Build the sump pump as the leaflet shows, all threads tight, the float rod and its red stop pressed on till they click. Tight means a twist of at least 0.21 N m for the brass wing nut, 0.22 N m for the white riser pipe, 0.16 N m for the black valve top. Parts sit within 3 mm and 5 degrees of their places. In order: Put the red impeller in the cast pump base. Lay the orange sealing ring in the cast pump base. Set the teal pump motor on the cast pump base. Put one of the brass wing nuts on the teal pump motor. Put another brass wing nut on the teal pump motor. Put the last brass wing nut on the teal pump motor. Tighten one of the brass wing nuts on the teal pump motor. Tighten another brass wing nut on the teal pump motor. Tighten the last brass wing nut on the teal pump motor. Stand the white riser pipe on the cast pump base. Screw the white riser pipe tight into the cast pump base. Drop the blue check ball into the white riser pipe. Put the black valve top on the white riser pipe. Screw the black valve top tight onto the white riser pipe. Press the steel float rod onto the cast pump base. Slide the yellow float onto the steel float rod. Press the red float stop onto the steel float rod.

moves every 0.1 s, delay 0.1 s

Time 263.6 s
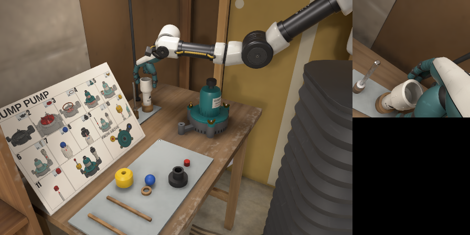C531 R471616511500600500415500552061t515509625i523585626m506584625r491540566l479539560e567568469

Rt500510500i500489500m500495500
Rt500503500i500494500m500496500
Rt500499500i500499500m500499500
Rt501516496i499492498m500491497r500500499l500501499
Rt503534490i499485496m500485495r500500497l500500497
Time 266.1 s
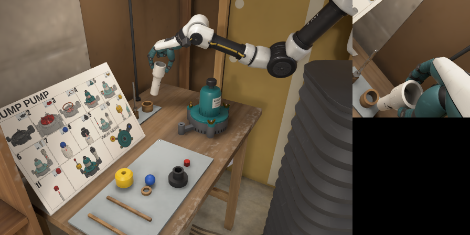C531 R487600513476596514405474516041t516517625i524574626m506573625r490543556l478542551e593581481

R528494502507482503500
R528495502507482501500
R528496501506482499500t500514498
R527496502505481497500i500493499m500493498
R527498502505481495500
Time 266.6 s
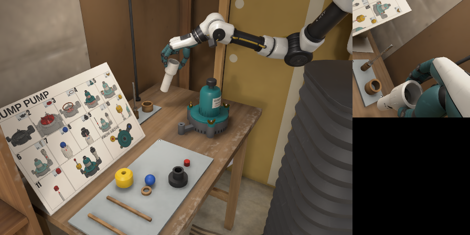C531 R500598515469594517406472483041t515517625i523574626m506573625r490543556l478542551e612578497

R527498502505481494500
R526498501504482494500
R526497501503482494500
R526498501502482493500t501513498i499494499
R525498501501482492500
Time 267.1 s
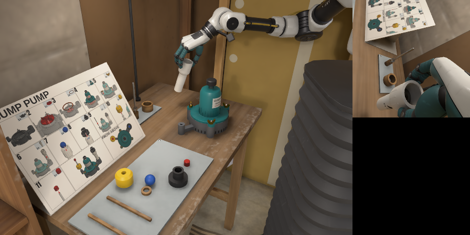C531 R513598516473595515414483452041t515517625i524573626m507573625r490543556l478542551e625561515

R524498502500482491500
R523498502499483490500
R522498502498483489500
R521498501497484489500
R520497501496484489500
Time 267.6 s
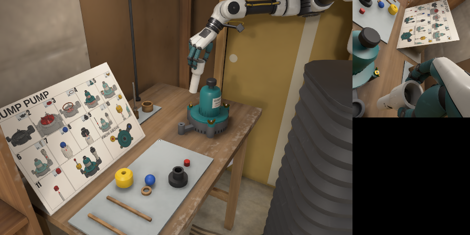C531 R525598516485599508431495428041t515517625i524573626m507573625r490543556l478542551e627542525

R520498500496484489500
R517502499496486490500
R512509499498491493500
R507511499499495496500
R503506499
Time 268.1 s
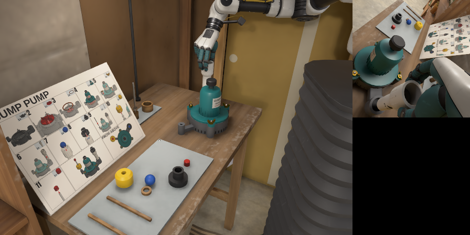C531 R534601517499600501447500415041t515517625i524573626m507573625r490543556l478542551e622545524

hold
R500498499500500499500
hold
hold
R501503498
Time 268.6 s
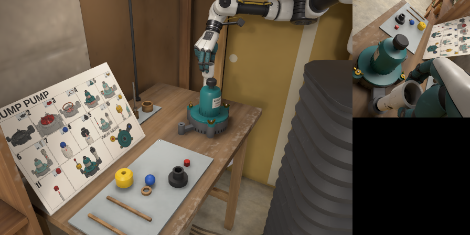C531 R534602517500600500448500414041t515517625i524573626m507573625r490543556l478542551e621548523

R502507497
R502510497
R500508498
R500507499
R500505499
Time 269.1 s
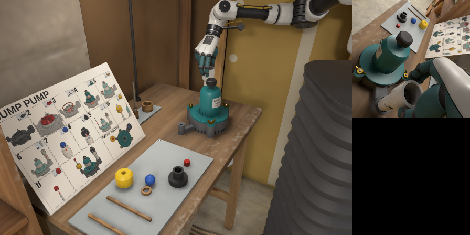C531 R534606516500600500448500414041t515517625i524573626m507573625r490543556l478542551e621551521

R500503499
hold
hold
R501499500500514500500
R501499501500528500500
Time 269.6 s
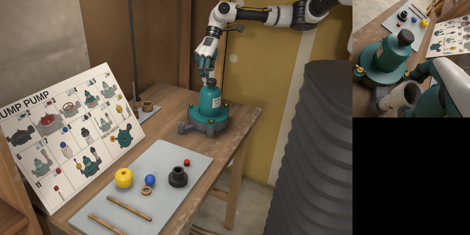C531 R534608516500600500448500415041t515517625i524573626m507573625r490543556l478542551e621552520

R501499501501535500500t502514498
R501500500501534501500t501510499i499495499m500494499
R501499499500524501500t500503500i500498500m500498500
Rt499498500i500501500m500501500
R500500500500492500500t500496500i500503500m500502500
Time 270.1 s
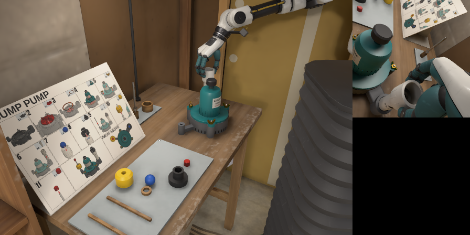C531 R535607516500600500414500449043t515517625i525575626m507575626r490543556l478542551e630534528

R500500500500476500500t501495500i500504500m500504500
R499499498500466500500t500492499i499510499m500510499r500498503l501498504
R499498497500462499500t500495500i499510499m499510499r500497504l500499503
R499498497500457499500i499505500m499505500r500498506l501498505
R499498497500457500500t500507500i500493500m500493500r500499507l501499506
